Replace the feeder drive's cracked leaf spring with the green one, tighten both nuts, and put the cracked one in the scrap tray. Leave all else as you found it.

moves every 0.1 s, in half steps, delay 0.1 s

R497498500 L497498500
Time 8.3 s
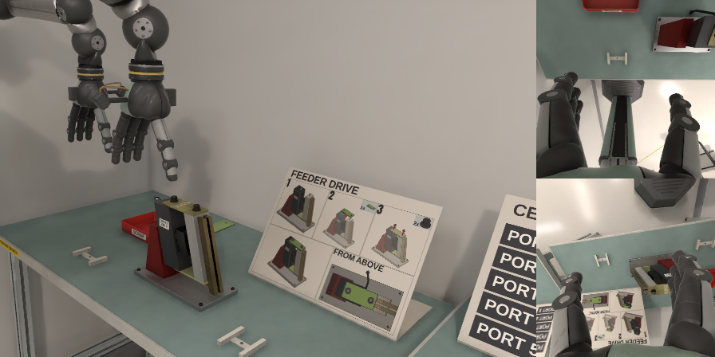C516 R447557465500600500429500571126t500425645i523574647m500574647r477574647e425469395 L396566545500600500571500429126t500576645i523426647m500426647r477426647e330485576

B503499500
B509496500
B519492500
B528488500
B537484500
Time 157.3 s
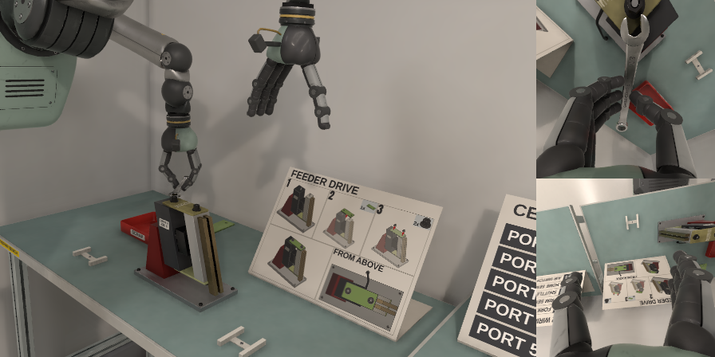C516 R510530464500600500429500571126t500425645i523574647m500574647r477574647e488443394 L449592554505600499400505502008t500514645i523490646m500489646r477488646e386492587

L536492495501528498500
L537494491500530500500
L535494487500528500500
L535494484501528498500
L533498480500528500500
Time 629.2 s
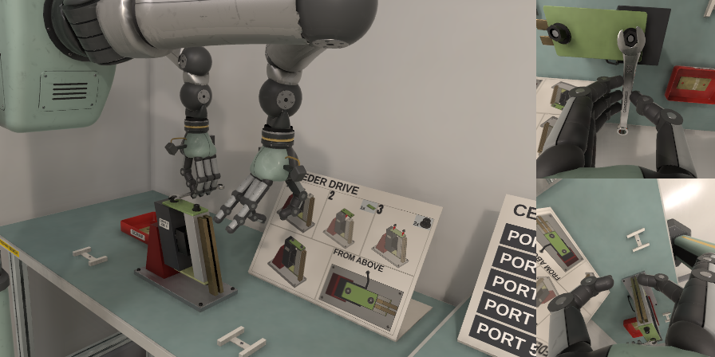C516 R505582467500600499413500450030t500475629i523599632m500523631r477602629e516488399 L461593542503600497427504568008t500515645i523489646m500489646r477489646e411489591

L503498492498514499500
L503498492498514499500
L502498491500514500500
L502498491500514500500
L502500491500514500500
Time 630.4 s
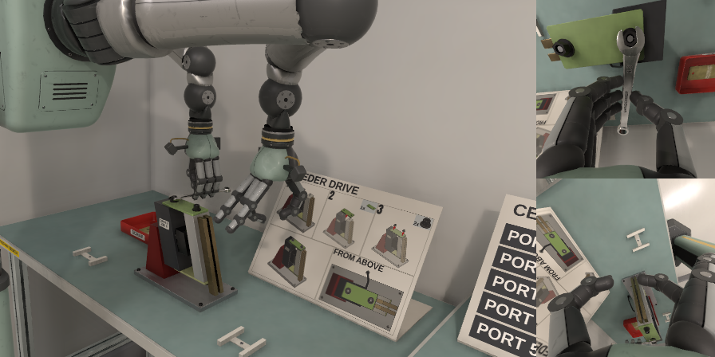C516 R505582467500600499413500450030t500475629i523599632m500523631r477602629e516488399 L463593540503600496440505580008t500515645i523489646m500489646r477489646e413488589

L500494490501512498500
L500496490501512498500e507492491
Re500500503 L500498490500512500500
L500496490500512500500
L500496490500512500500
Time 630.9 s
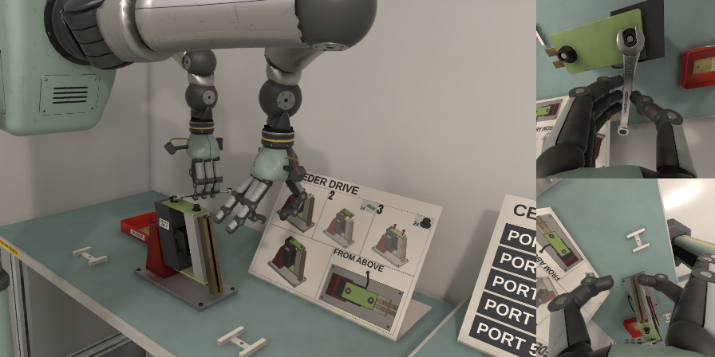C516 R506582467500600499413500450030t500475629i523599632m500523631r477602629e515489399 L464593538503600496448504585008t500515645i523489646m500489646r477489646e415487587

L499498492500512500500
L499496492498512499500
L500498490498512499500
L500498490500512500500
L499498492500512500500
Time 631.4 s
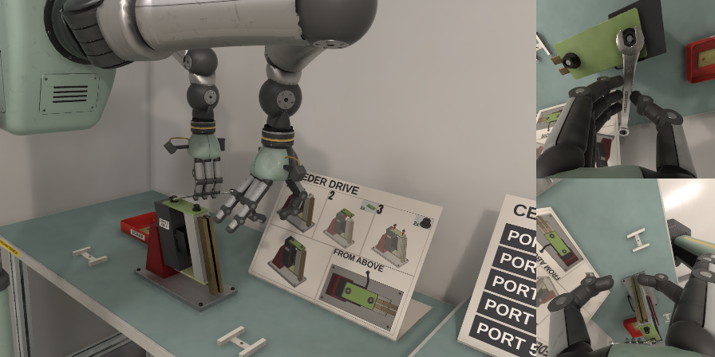C516 R505582467500600499413500450030t500475629i523599632m500523631r477602629e515488399 L465592537503600496457505590008t500515645i523489646m500489646r477489646e416486586

L499498492500510500500
L496498495
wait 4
Lr500506498
hold
hold
L496498499500498500500
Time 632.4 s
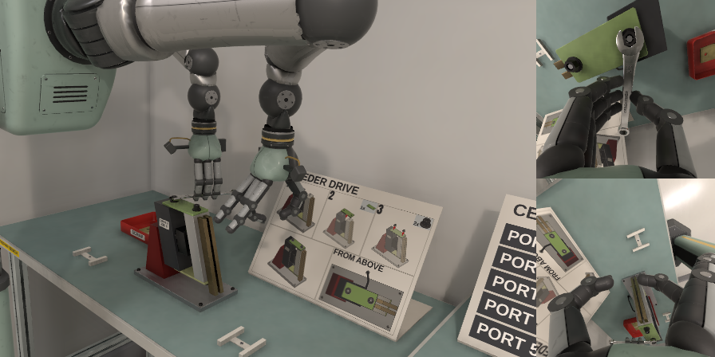C516 R506582467500600499413500450030t500475629i523599632m500523631r477602629e515488399 L465592536502600496462505593008t500515645i523489646m500489646r477489646e417486585

L495496504500490500500
L495496506500488500500
L498498506
L501498506
L504498505
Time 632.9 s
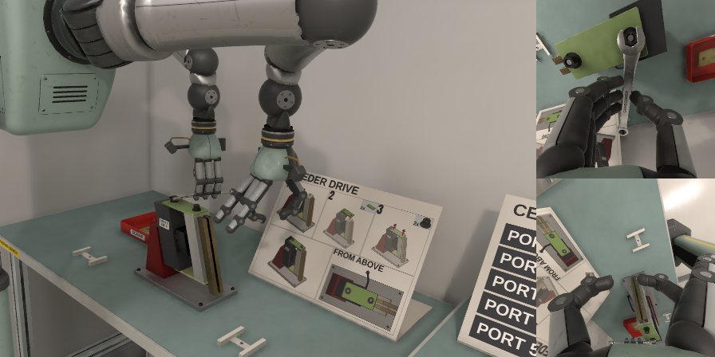C516 R505582467500600499413500450030t500475629i523599632m500523631r477602629e515488399 L465592537503600496457505590008t500515645i523489646m500489646r477489646e416486586

L505498506
L507498508
L507498508
L504498508
L502498507
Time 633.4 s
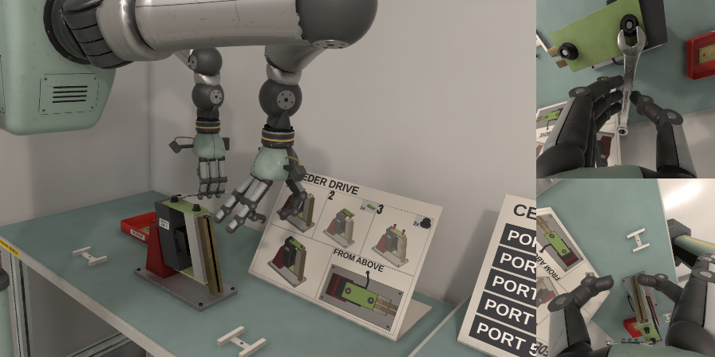C516 R505582467500600499413500450030t500475629i523599632m500523631r477602629e515488400 L467592538502600496457505590008t500515645i523489646m500489646r477489646e417486585

hold
hold
hold
L501498498
L506496499500498500500
L513494500500496500500
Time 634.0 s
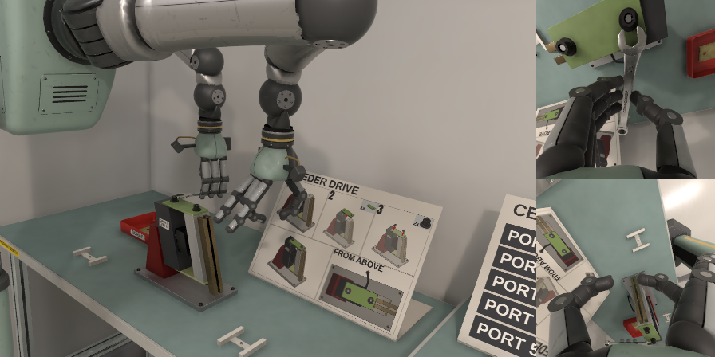C516 R505582467500600499413500450030t500475629i523599632m500523631r477602629e515488399 L468592539502600496457504590008t500515645i523489646m500489646r477488647e417486585

L520494500500494500500
L525494497500490500500
L529496492500488500500
L529498482500490500500e525502474
Re503500502 L528498474498490499500
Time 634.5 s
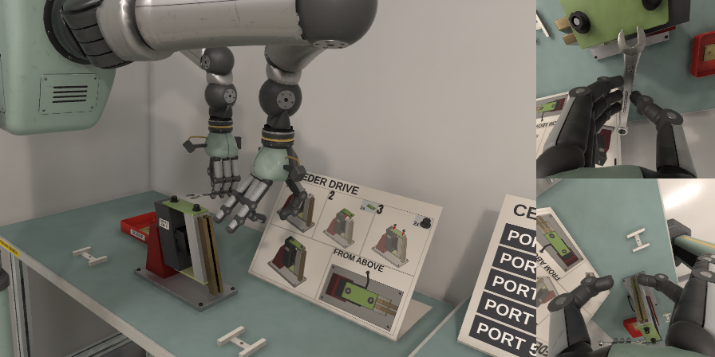C516 R505582467500600499413500450030t500475629i523599632m500523631r477602629e516488400 L475591538502600496450504586008t500515645i523489646m500489646r477488647e420487582

L526500470498490499500
L523502470500490500500
L514498475501492498500
L502500484
L493502489500498500500
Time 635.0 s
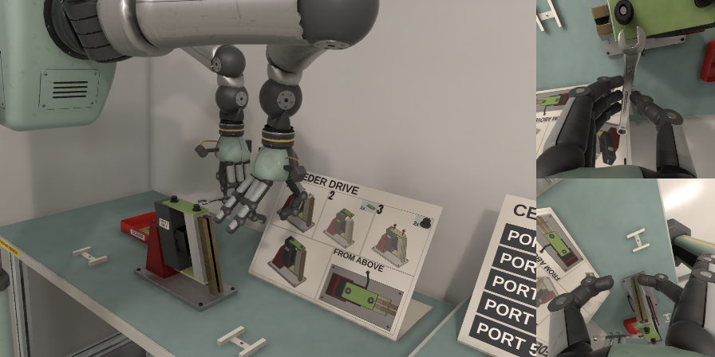C516 R506582467500600499413499450030t500475629i523599632m500523631r477602629e516488400 L482592531503600496443505582008t500515645i523489646m500489646r477488647e426489575

L492500491
L492498494
hold
hold
hold
hold
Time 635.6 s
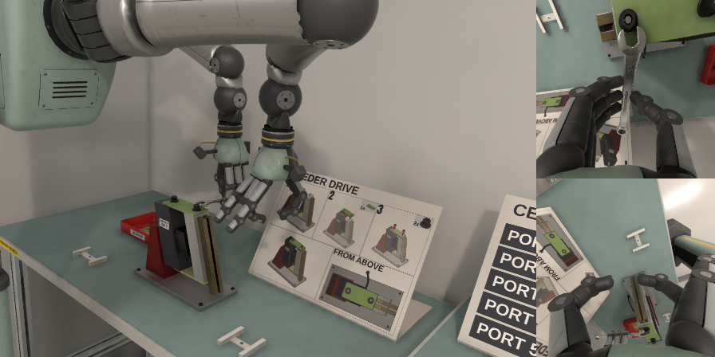C516 R505582467500600499413500450030t500475629i523599632m500523631r477602629e516488400 L481592529502600496442505582008t500515645i523489646m500489646r477488647e427489574

hold
hold
hold
hold
L498500499
hold
L497500500
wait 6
L497498498
hold
L495498496
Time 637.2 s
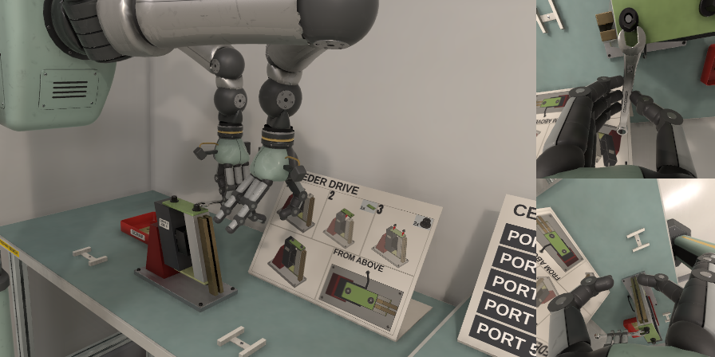C516 R505582467500600499413500450030t500475629i523599632m500523631r477602629e516488400 L481593529503600496442505582008t500515645i523489646m500489646r477488647e427490574

L494498495
L494498495
L494498495i500510496m500509496r500508497
L492496497
L494496495
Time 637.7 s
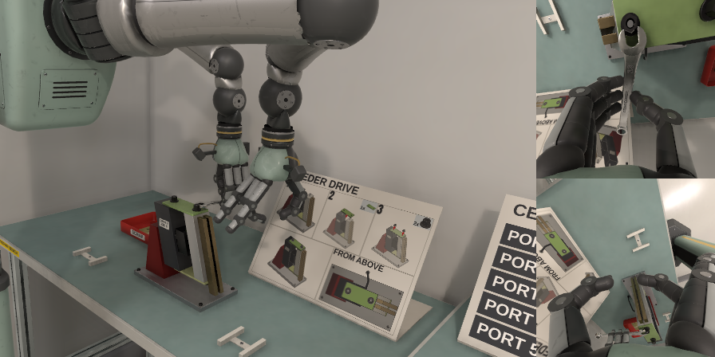C516 R505582467500600499413500450030t500475629i523599632m500523631r477602629e516488400 L481593528503600496442505582008t500515645i523489646m500489646r477488647e427490574

L494498495
L492498494
L489498494
L489498494
hold
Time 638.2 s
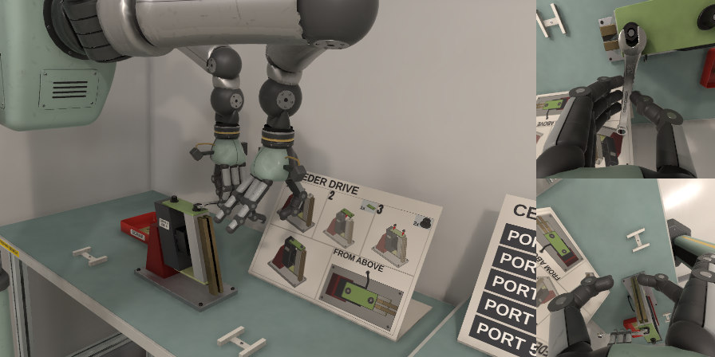C516 R505582467500600499413500450030t500475629i523599632m500523631r477602629e516488400 L479592527503600496442505582008t500515645i523489646m500489646r477488647e427490574

hold
L496498499
hold
hold
hold
L498498499500502500500
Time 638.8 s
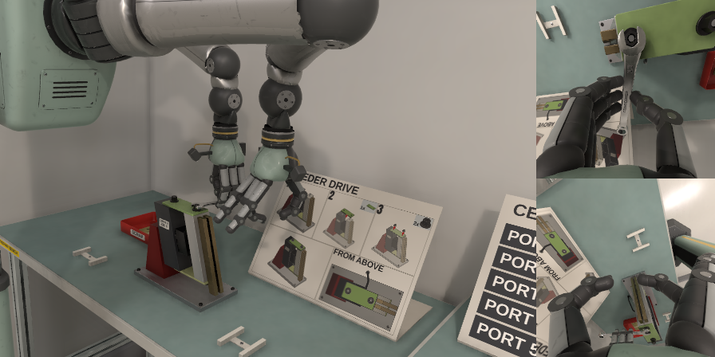C516 R505582467500600499413500450030t500475629i523599632m500523631r477602629e516488400 L479593526503600496442505582008t500515645i523489646m500489646r477488647e427490574

L501498496500508500500
L502498491500514500500
L502498491500514500500
L502498491500514500500
L502498491500514500500
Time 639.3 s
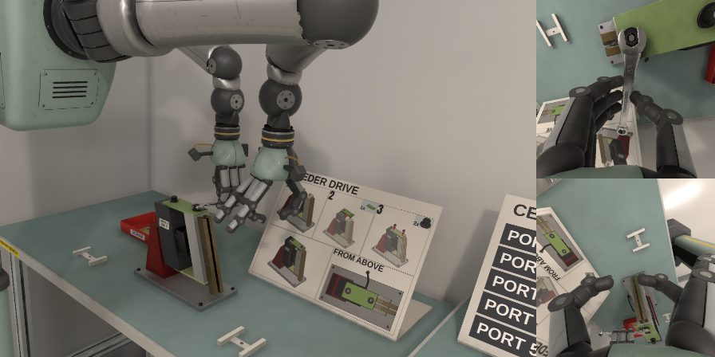C516 R505582467500600499413500450030t500475629i523599632m500523631r477602629e516488400 L480593525502600496450504586008t500515645i523489646m500489646r477488647e428489573

L502498491500514500500
L502498491498514499500
L500498490500514497500
L500498490501514498500
L500500490500514500500
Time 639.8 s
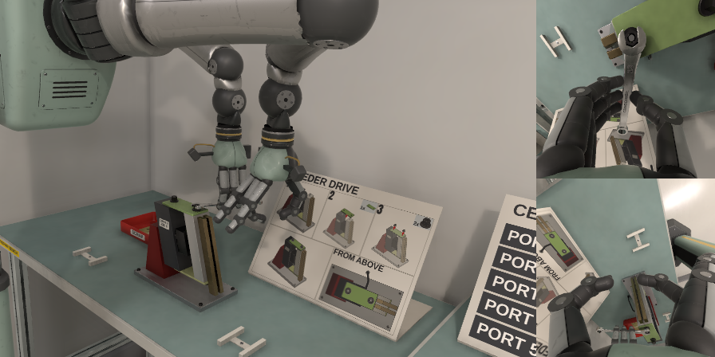C516 R505582467500600499413500450030t500475629i523599632m500523631r477602629e516488400 L481593522502600496462505592008t500515645i523489646m500489646r477488647e429489571

L500500490500514500500
L499500489500514500500
L499500489500514500500
L497498490500514500500
L499498492500514500500
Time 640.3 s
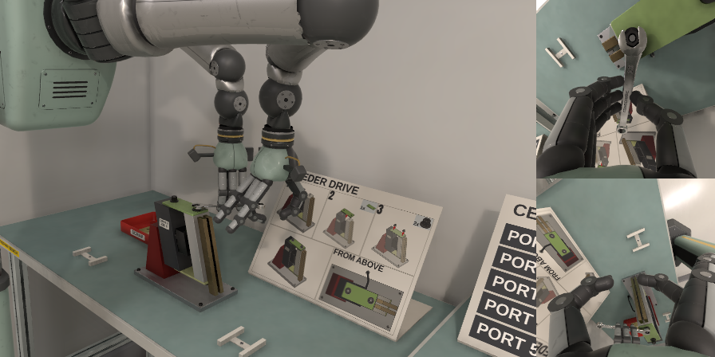C516 R506582467500600499413500450030t500475629i523599632m500523631r477602629e516488400 L481593520501600495475505597008t500515645i523489646m500489646r477488647e431488568

L497498490500514500500
L497496490500514500500
L497498490500514500500
L496500489500514500500
L496500489500514500500e505492486
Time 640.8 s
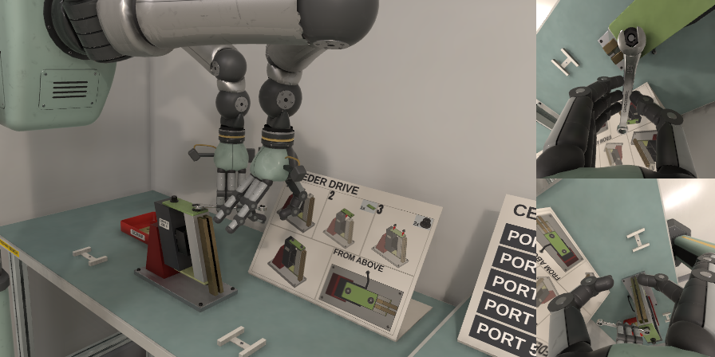C516 R505582467500600499413500450030t500475629i523599632m500523631r477602629e516488400 L482593518500600495487505599008t500515645i523489646m500489646r477489647e432487566

L496498489500514500500
L496496489501514498500
L496498489500514500500
L496500492500510500500
L496498495
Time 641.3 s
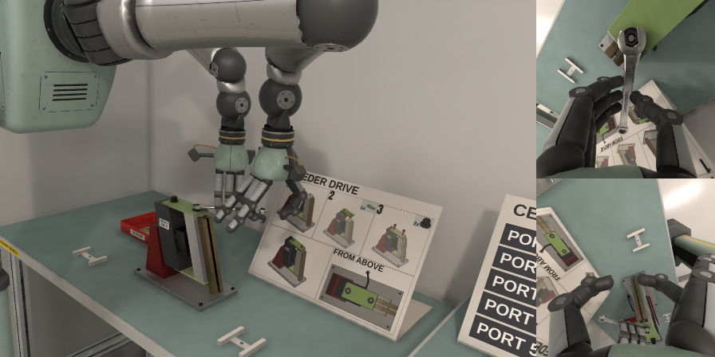C516 R505582467500600499413500450030t500475629i523599632m500523631r477602629e516489399 L482593515499600496500504600008t500515645i523489646m500489646r477489647e433486563

L495498496498502499500
L495498496
hold
hold
L495498496500502500500
L496498492500508500500
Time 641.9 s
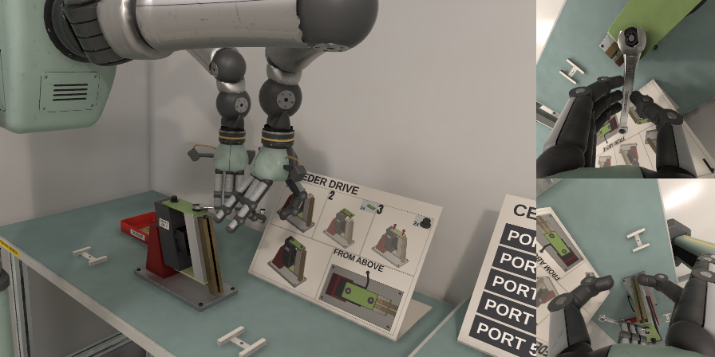C516 R505582467500600499413500450030t500475629i523599632m500523631r477602629e516489399 L482593515500600495501505600008t500515645i523489646m500489646r477489647e433486563

L496498489500514500500
L494498488500514500500
L494498488500514500500
L494498488500514500500
L494498488500514500500
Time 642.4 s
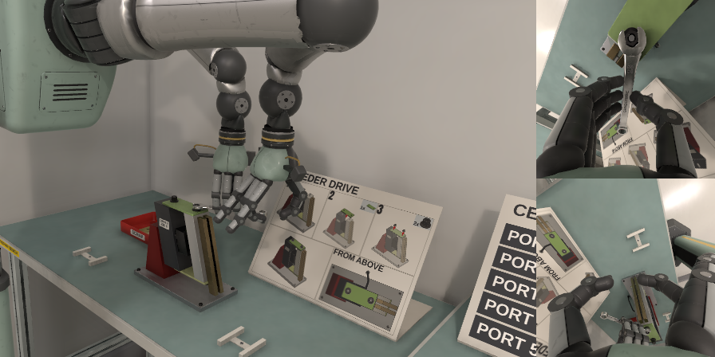C516 R506582467500600499413500450030t500475629i523599632m500523631r477602629e516489399 L482593513499600496512505599008t500515645i523489646m500489646r477489646e434485561

L496496489498514499500
L496496489498514499500
L493498489500514500500
L493498489500514500500
L494498488500514500500
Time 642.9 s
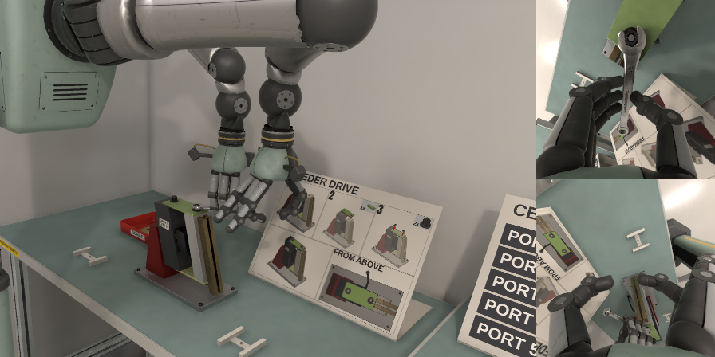C516 R505582467500600499413500450030t500475629i523599632m500523631r477602629e516489399 L481593511499600495524505597008t500515645i523489646m500489646r477489646e435484559

L493498489500514500500
L493498489500514500500
L493498489500512500500
Lm500508497r500508496
L495498496
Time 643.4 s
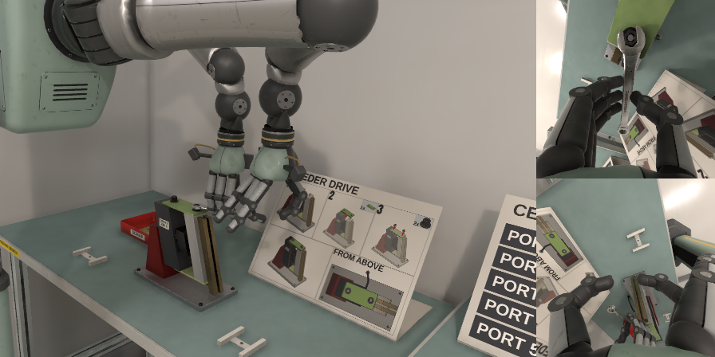C516 R505582467500600499413500450030t500475629i523599632m500523631r477602629e516489399 L481593509498600496536505593008t500515645i523489646m500489646r477489646e436483557

hold
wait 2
L495498496498502499500
L493496492498508499500
L493498489500512500500
L491498488500512500500
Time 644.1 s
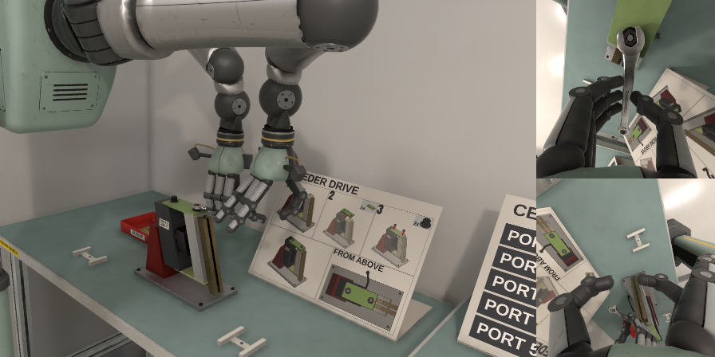C516 R506582467500600499413499450030t500475629i523599632m500523631r477602629e516489399 L481593508498600496540505591008t500515645i523489646m500489646r477489646e435483557

L490498490500512500500
L492498491500512500500
L491498493500512500500e501508498
L491496493498512499500
L491496493498512499500e502510501
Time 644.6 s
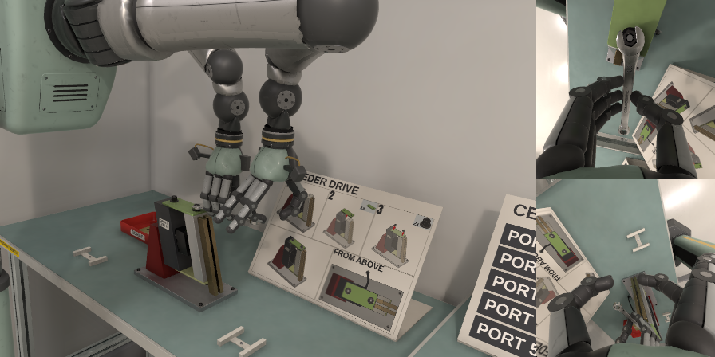C516 R506582467500600499413500450030t500475629i523599632m500523631r477602629e516489399 L480593506497600496550504587008t500515645i523489646m500489646r477490646e436483555

L491496493500512500500
L489498491500512500500r500506498
L489498491500512500500
L489496491500510500500
hold
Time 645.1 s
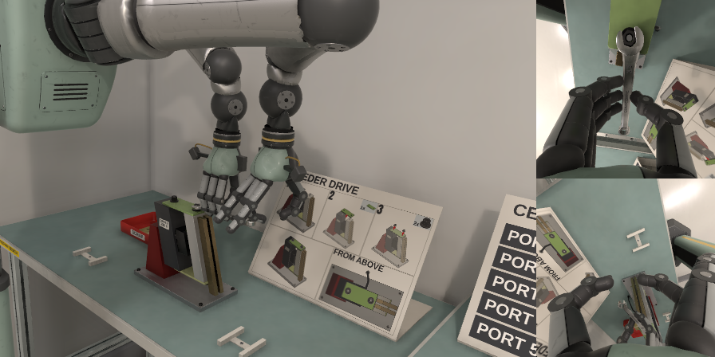C516 R506582467500600499413499450030t500475629i523599632m500523631r477602629e516489400 L479592505497600497559504581008t500515645i523489646m500489646r477490646e436483555

L492498497
hold
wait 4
L494498501500496500500
L498498503500490500500
L501496506500488500500
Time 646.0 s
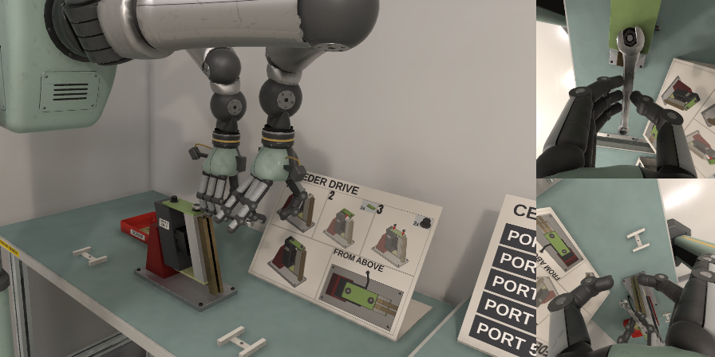C516 R506582467500600499413500450030t500475629i523599632m500523631r477602629e516489400 L479592504497600496559504581008t500515645i523489646m500489646r477489646e436483555

L503496502
L504498501
L507500498
L507498498
L507498498
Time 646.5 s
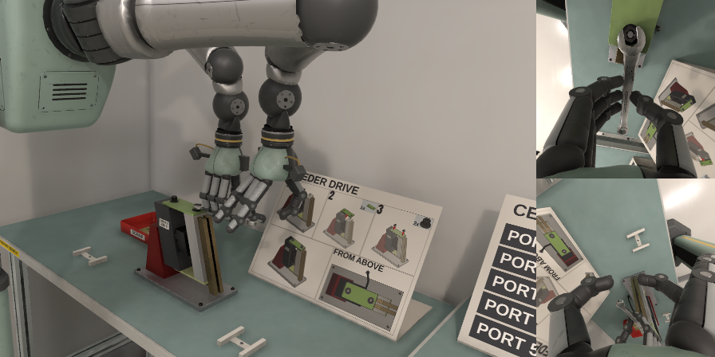C516 R505582467500600499413500450030t500475629i523599632m500523631r477602629e516489400 L480592505497600496555505584008t500515645i523489646m500489646r477489646e437484554

L508498496
L506498495
L504496498
hold
hold
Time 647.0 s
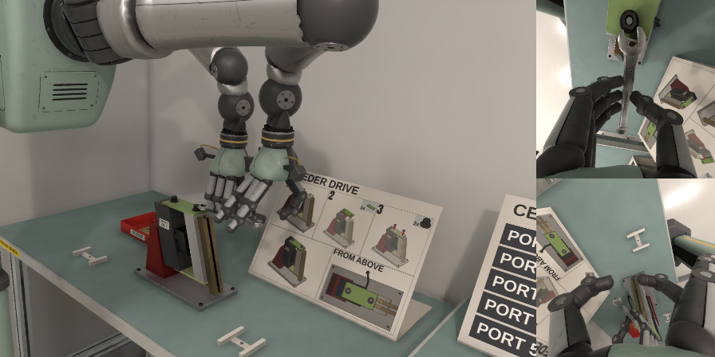C516 R505582467500600499413500450030t500475629i523599632m500523631r477602629e516489400 L483592504497600496555504584008t500515645i523489646m500489646r477488646e437484552

hold
L499496502500498500500
L502496504500494500500
L505492506500490500500
L507486511498486499500
L508486516498480499500
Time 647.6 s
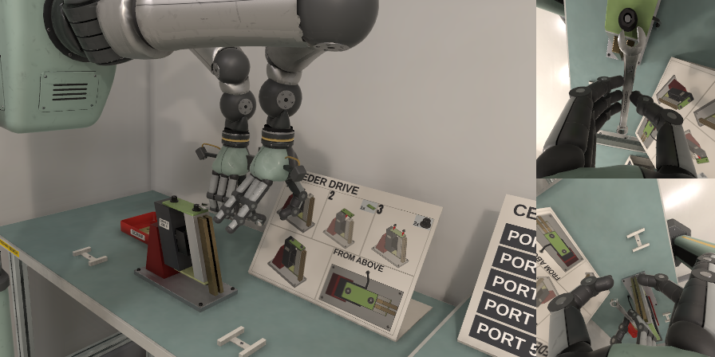C516 R505582467500600499413500450030t500475629i523599632m500523631r477602629e516489400 L484592505497600496551505586008t500515645i523489646m500489646r477488646e437484553

L508492522500476500500
L505496526500474500500
L501494531501474498500
L493494535501476498500
L489494540500474500500
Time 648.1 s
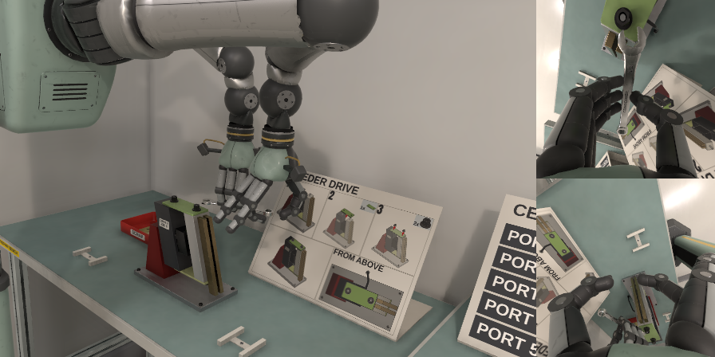C516 R506582467500600499413500450030t500475629i523599632m500523631r477602629e516489400 L486590511499600496531505595008t500515645i523489646m500489646r477488646e435485558

L485496542500474500500
L482496542500474500500
L481498538500474500500
L480500535500474500500
L477498533500474500500
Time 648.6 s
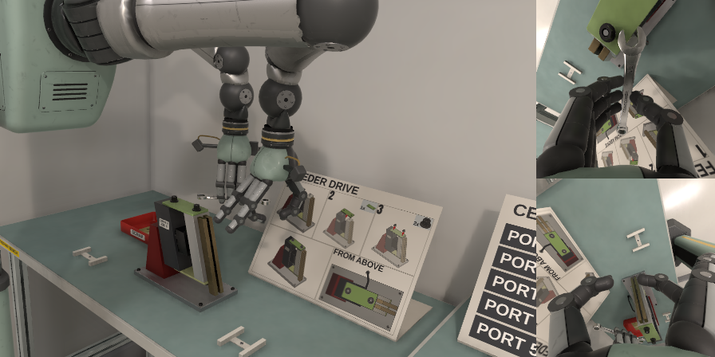C516 R505582467500600499413500450030t500475629i523599632m500523631r477602629e516489400 L483589522500600495507505600008t500515645i523489646m500489646r477488646e430486568

L475498532500474500500e480498530
L473500532500474500500
L471502534500474500500
L471500534500474500500
L469500534500474500500
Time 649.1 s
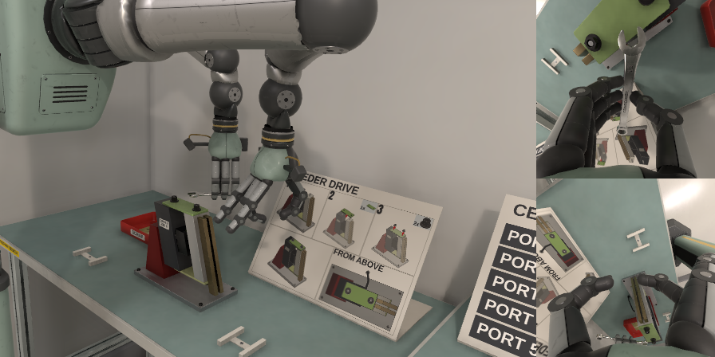C516 R506582467500600499413500450030t500475629i523599632m500523631r477602629e515490399 L477590531501600495483505598008t500515645i523489646m500489646r477488646e424487577

L470502529499476502500
L472504526499476502500
L475508519500480500500
L480512512500486500500
L488512506
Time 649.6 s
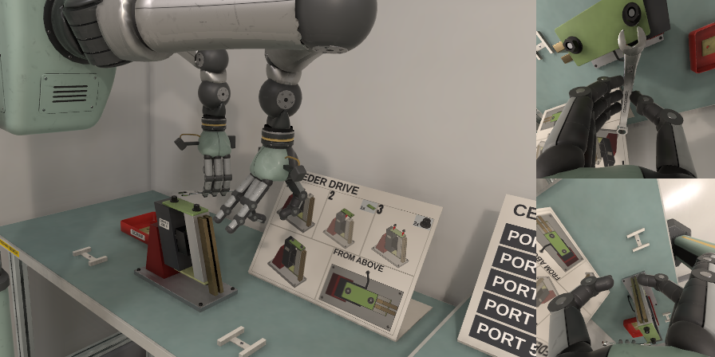C516 R505582467500600499413500450030t500475629i523599632m500523631r477602629e515490399 L470591538502600495461505592008t500515645i523489646m500489646r477488646e417489585

L490510503500496500500
hold
hold
hold
hold
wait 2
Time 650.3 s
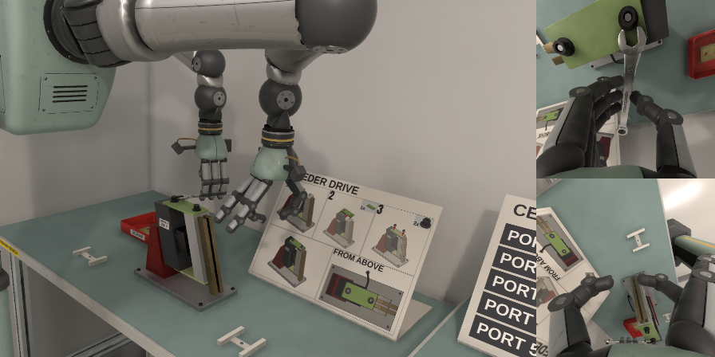C516 R505582467500600499413500450030t500475629i523599632m500523631r477602629e515490399 L468593539502600495457505590008t500515645i523489646m500489646r477488646e416491587

hold
L497498498
L495498496
L494498495
L492498497
L492498497
L492498497
